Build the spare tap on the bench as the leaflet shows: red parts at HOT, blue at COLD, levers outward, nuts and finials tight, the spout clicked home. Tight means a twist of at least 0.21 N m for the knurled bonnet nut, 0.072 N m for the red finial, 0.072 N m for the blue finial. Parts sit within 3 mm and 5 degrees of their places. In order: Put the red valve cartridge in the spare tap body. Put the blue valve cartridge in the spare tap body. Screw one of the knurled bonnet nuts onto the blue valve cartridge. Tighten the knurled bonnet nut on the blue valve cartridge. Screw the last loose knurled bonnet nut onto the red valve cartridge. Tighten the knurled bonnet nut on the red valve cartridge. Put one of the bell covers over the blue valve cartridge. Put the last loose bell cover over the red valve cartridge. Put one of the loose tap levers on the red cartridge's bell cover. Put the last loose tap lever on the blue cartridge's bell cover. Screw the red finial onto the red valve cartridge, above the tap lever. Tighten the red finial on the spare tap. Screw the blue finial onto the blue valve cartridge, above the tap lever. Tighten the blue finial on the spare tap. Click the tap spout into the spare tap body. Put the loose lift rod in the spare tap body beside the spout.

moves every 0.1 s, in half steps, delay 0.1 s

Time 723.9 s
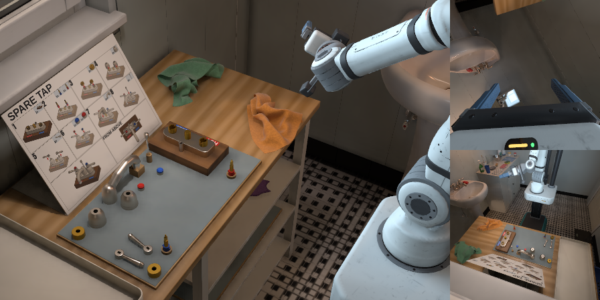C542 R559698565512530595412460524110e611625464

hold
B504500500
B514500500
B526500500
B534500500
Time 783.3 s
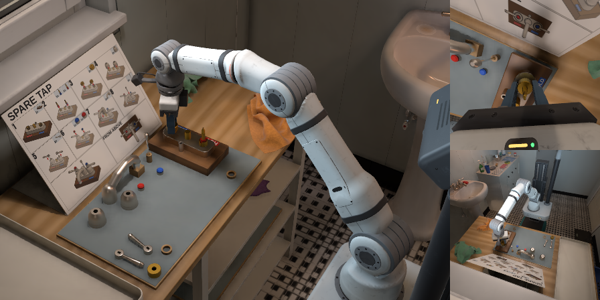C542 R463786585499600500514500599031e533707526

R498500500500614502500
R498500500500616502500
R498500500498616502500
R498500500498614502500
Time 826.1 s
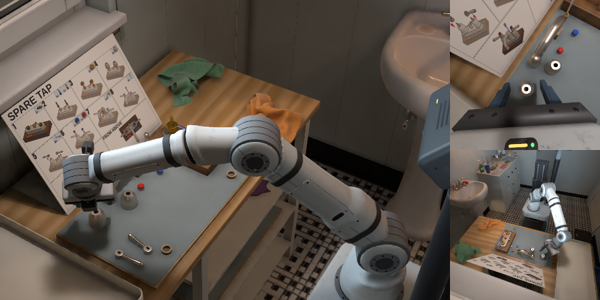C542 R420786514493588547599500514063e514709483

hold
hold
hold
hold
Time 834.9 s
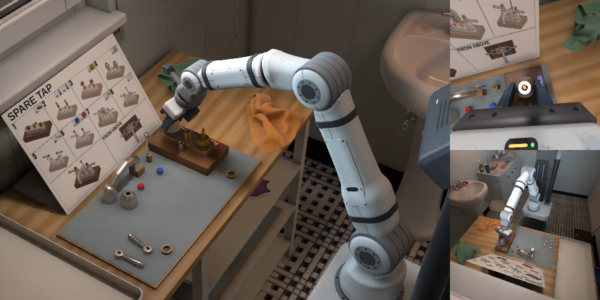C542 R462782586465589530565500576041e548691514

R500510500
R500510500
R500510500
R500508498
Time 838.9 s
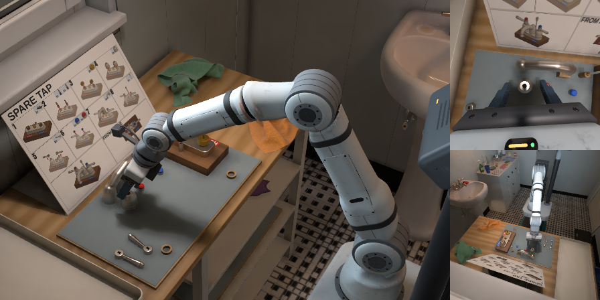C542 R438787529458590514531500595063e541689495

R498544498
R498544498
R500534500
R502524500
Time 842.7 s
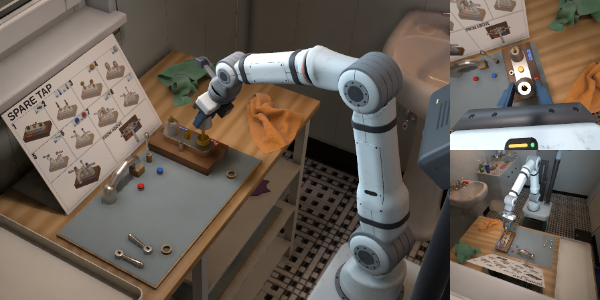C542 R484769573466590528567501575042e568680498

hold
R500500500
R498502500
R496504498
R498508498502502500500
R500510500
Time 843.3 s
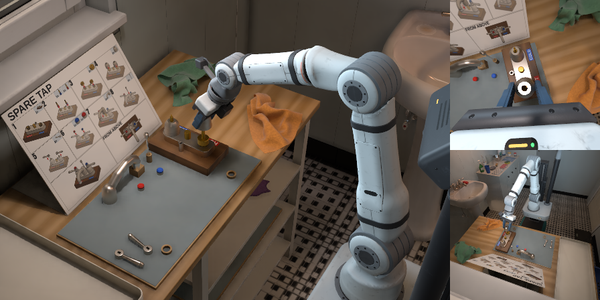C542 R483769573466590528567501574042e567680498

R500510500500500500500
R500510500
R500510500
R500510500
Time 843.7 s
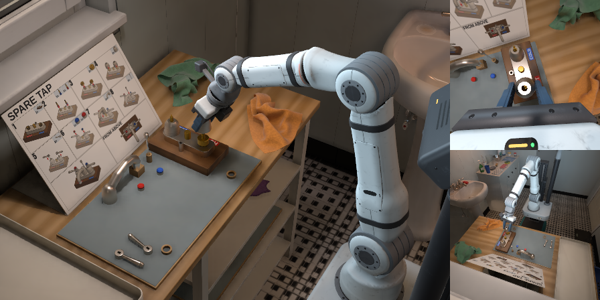C542 R483771573467590529567501574042e567681499

R500510500
R500510500
R500510500
R500510500
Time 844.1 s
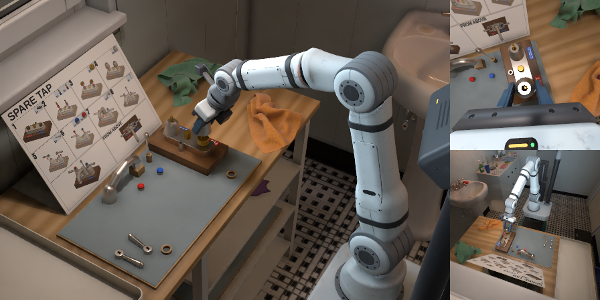C542 R483774573467590529567501574042e566681500

R502510500
R502512500
R500512500
R500510500
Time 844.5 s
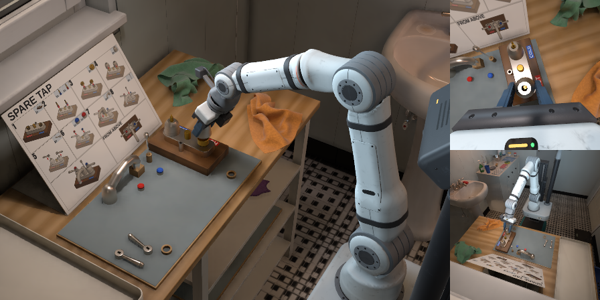C542 R484776573467590529567501574042e565681500

R500510500
R500510500
R500510500
R500510498
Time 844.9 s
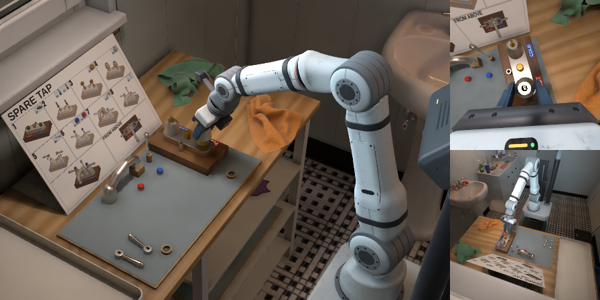C542 R483779573467590529567501574042e564682501

R500510500
R500510500
R500510500
R500512498
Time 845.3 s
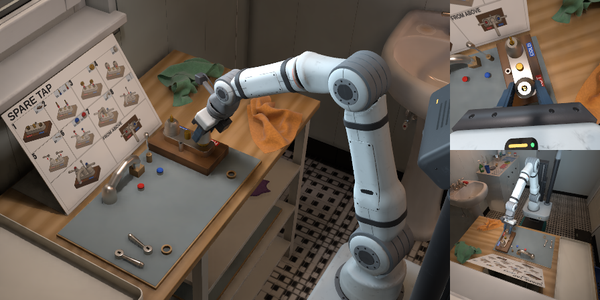C542 R483781573467590529567501574042e563682502

R500512500
R500510500
R500510500
R500510500
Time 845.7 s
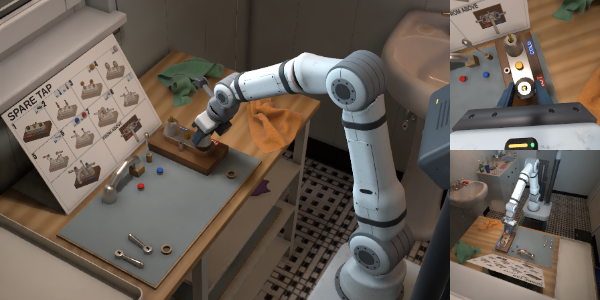C542 R483783573467590529567501574042e562682503

R500510500
R500510500
R500508500
hold
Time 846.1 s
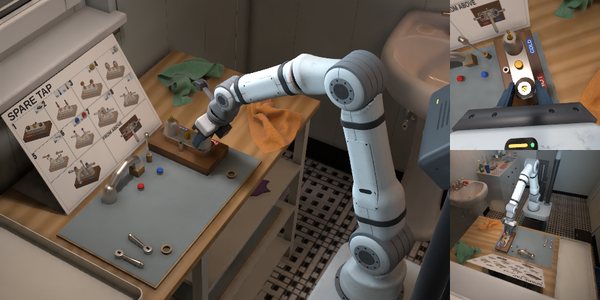C542 R483785573467590529567501574042e562683503

hold
R500500500
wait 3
R500500500500500500514
R500500500500500500510
hold
hold
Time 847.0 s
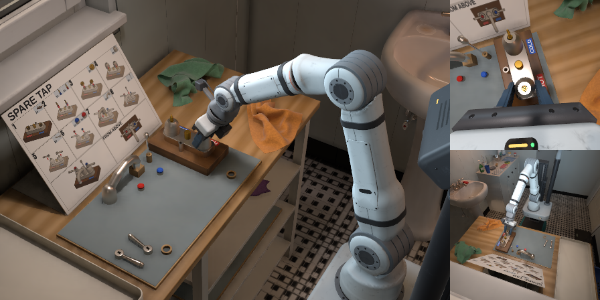C542 R483785573467590529567501574047e562683503

hold
hold
R500492500
R500474500
R498448496500500498490
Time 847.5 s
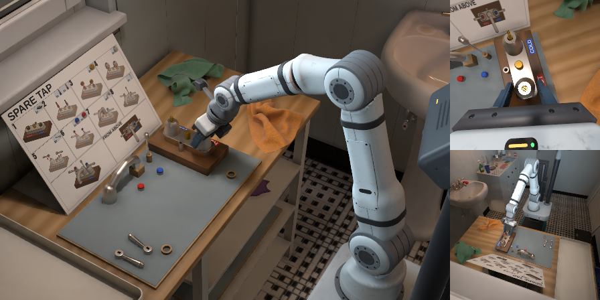C542 R483785573467590529567501574052e562683503

R493420484496496494500
R484414465494494492500
R468430436491494491500
R454458413491494489500
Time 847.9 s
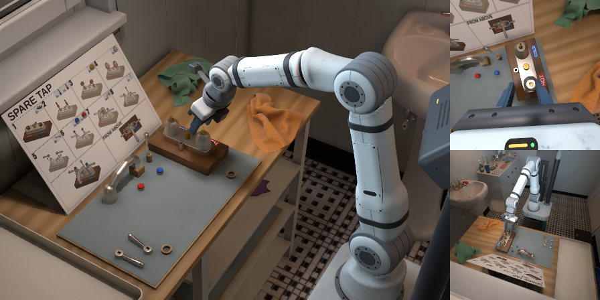C542 R481769568469592525565501576042e566681499

R446484401491492489500
R445504397491492489500
R445518397491492489500
R445524397491492489500
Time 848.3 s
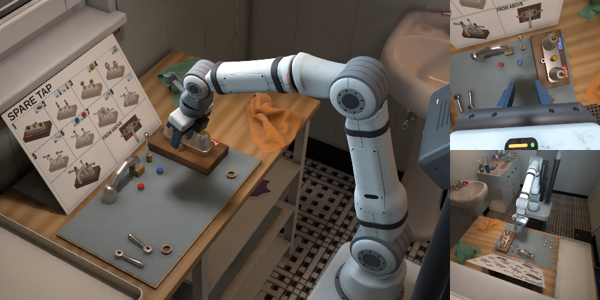C542 R468767545477596518561500580042e561681494

R446530399489492491500
R448534399489492491500
R450538401491492489500
R448540403491492489500
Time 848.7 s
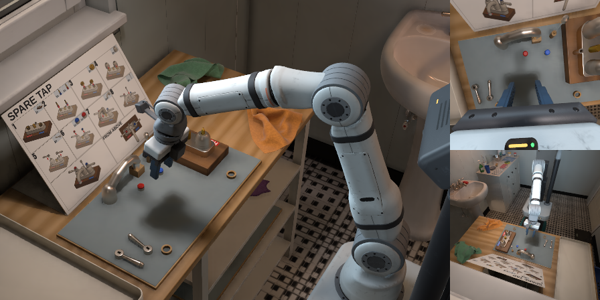C542 R459773527483598511557500582042e553683492

R448542403491492489500
R450542405491492489500
R450544403491492489500
R452546407493492488500
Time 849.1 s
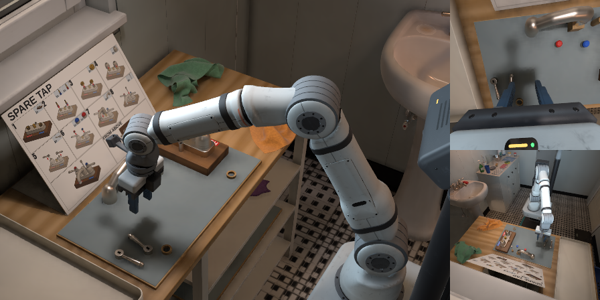C542 R448781506492600505552500585042e541689489

R454544413493494490500
R461538426494494492500
R473528448496496494500
R484518469496498496500
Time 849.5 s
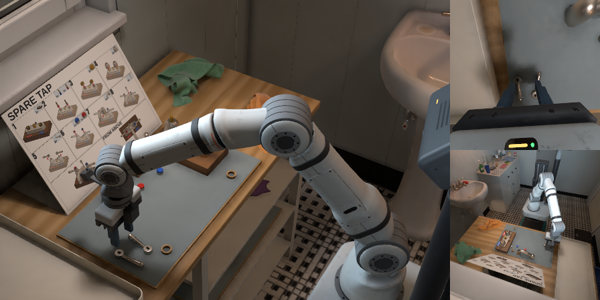C542 R439790490499600501548500588042e528696484

R493506484
hold
R500500500500500500500
hold
R500504500
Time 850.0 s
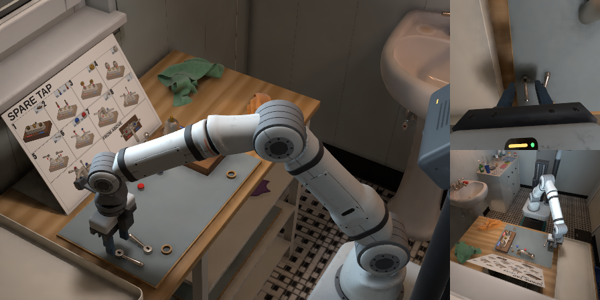C542 R437792487500600499548501588042e524699483

R500514500
R498526498
R498536498502500500500
R500536500
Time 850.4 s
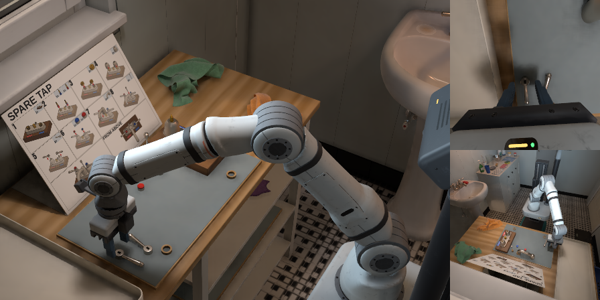C542 R437795487500600499548501588042e523700483

R502528500
R500516500
R500506500
R500502500
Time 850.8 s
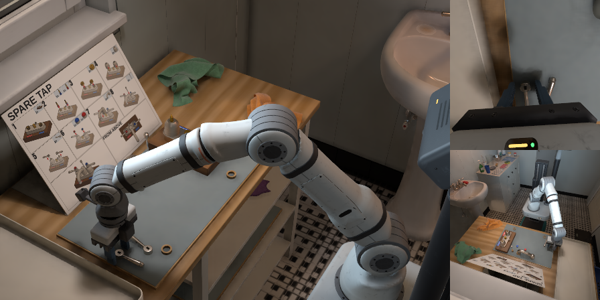C542 R437801486500600500548500588042e521701483

R500500500500500500468
hold
hold
hold
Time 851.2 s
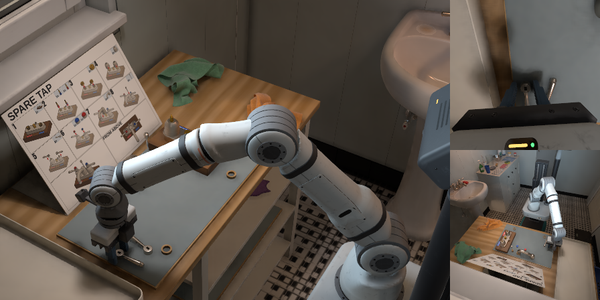C542 R437801486500600500548500588029e521701483

hold
hold
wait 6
R502484500
R504468504
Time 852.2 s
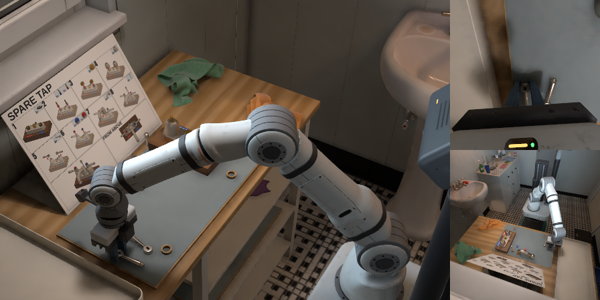C542 R437801486500600500548500588021e521701483

R513446521
R523434543
R534430562
R541438574
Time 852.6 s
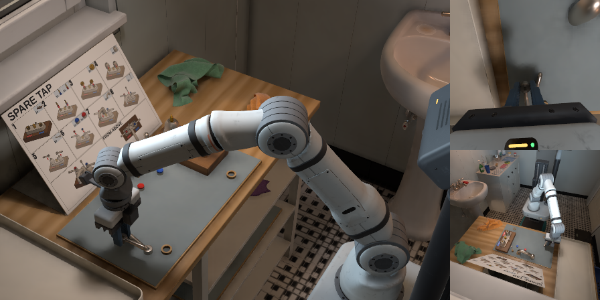C542 R441789492500600500548500588021e526697485

R545448583500502500500
R548454589
R548458589500502498500
R548462589
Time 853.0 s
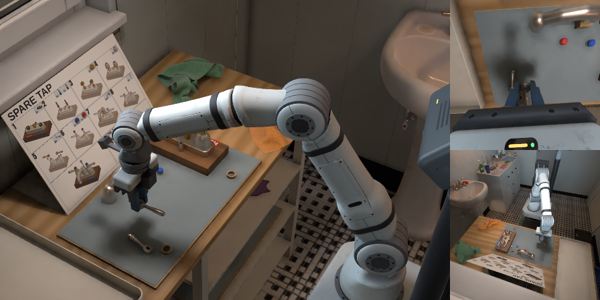C542 R450779510499600500548501588021e536691490

R550466591
R552468593500502500500
R550470593
R550472593
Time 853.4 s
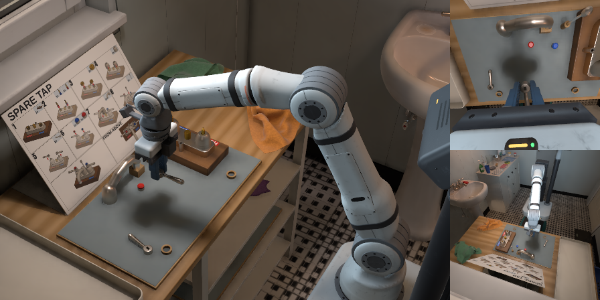C542 R460772529500600499549501587021e544688496

R550476595
R552478595502502500500
R550482595
R550486595
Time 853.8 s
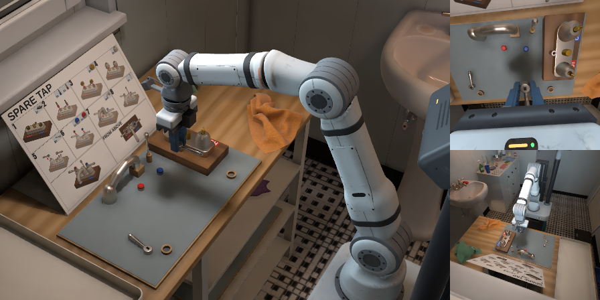C542 R471767548499600499550501587021e549687502

R550492593500502498500
R548498589
R539512574
R529522554
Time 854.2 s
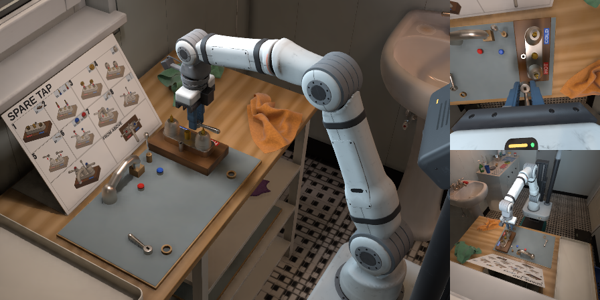C542 R481766567500600499551501586021e552688509

R516526527
R507524510
R500514500
hold
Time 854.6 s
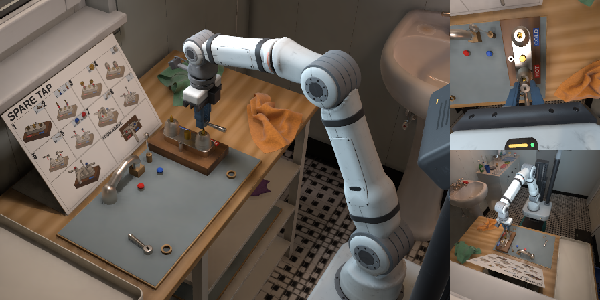C542 R484771573500600499551500586021e552689512

hold
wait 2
R500502498500502502500
R498506498
R498508498
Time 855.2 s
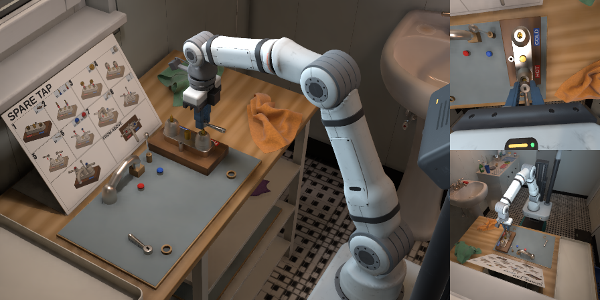C542 R484771573500600500551501586021e552689512

R498510500
R500510500
R502508500
R500508500
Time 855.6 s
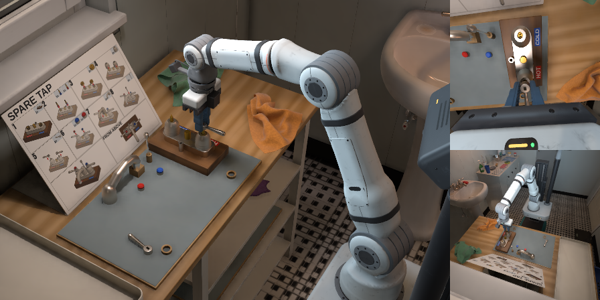C542 R484774572499600500552501586021e551689513

R500508500
R500510500
R500510500
R500510500
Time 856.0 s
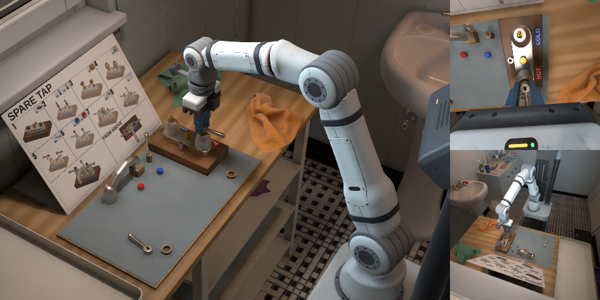C542 R484775572499600500552501586021e551689513

R500512500
R500510500
R500508500
R500504500
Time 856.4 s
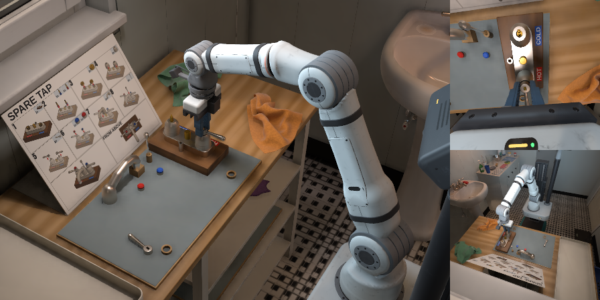C542 R484778572499600500552501586021e550690513

hold
hold
R500504500500500500514
R500504500500500500510
hold
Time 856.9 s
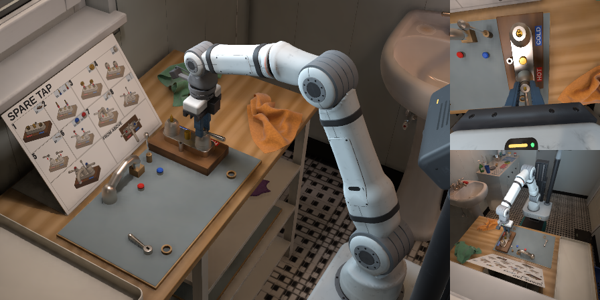C542 R484778572499600500552501586022e550690513

hold
R500488500
R500470498
R493460478500500500511
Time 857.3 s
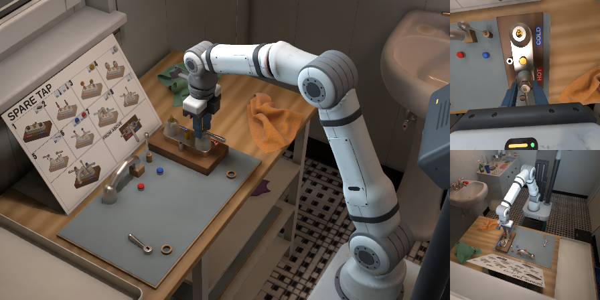C542 R484776572499600500552501586031e551689513

R481460445
R471472416500498500500
R466490402
R464506400
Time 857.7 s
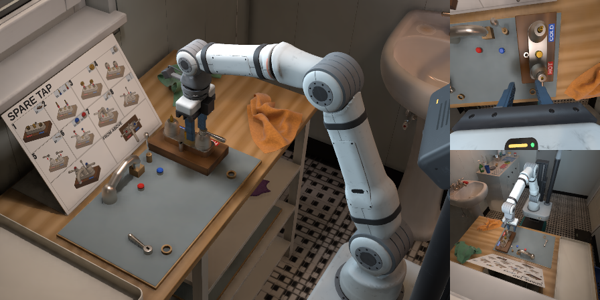C542 R479770560499600500551500586042e552687507

R464516398
R466520398
R466522398
R466524400498498500500
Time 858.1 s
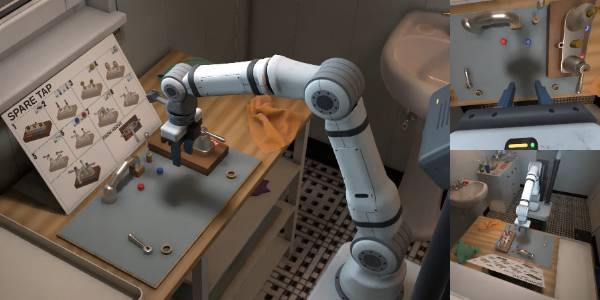C542 R472774539499600500551500586042e551685499

R466526400
R466528402
R464532402
R466534402500498500500
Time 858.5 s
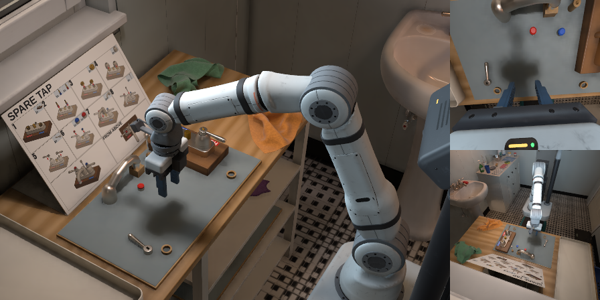C542 R464779518500600500550500586042e548686493

R466534402
R468534408
R471536418
R476532433
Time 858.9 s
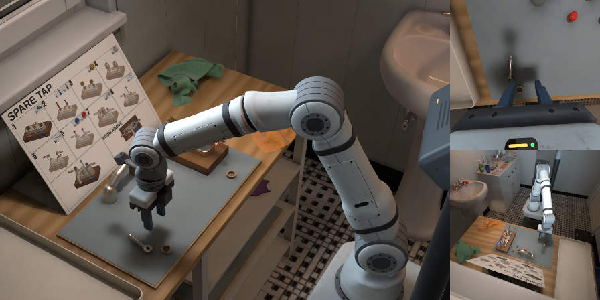C542 R457787498500600500550500587042e542688487

R483526455
R491516479
R498508492
hold
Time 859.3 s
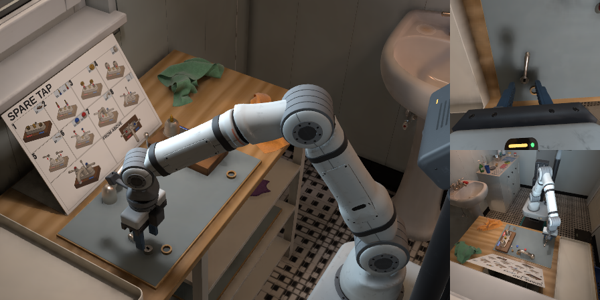C542 R454792490500600500550500587042e537690484

hold
hold
R500510500498498500500
R500524498
R498536498
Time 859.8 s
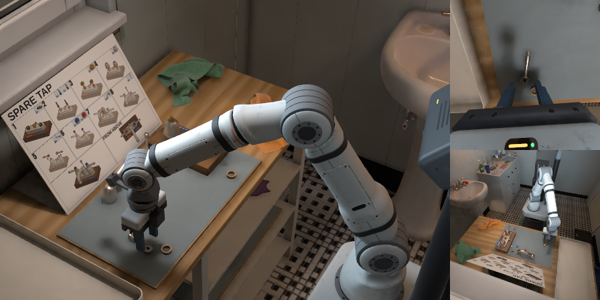C542 R454793490500600499549501587042e537690484

R500538498
R500530500
R500520500
R500508500
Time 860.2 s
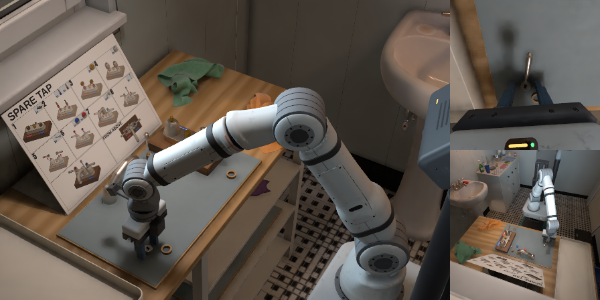C542 R454800490500600499549501587042e534692484

hold
hold
R500500500500500500468
hold
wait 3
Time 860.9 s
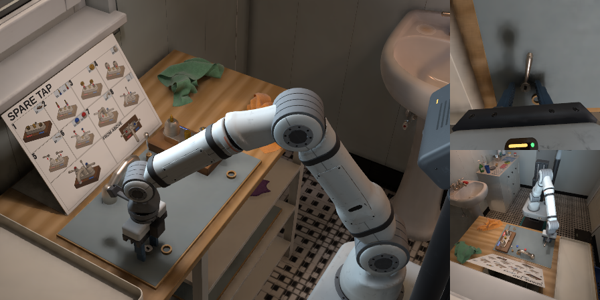C542 R454801490500600499549501587042e533692484

hold
hold
hold
hold
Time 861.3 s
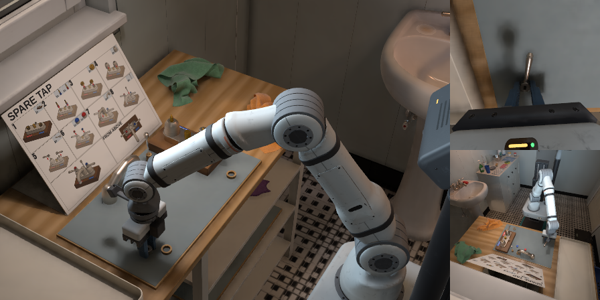C542 R454801490500600499549501587021e533692484

hold
R500482502
R501464508
R504440530500496500500
R506428556500494500500
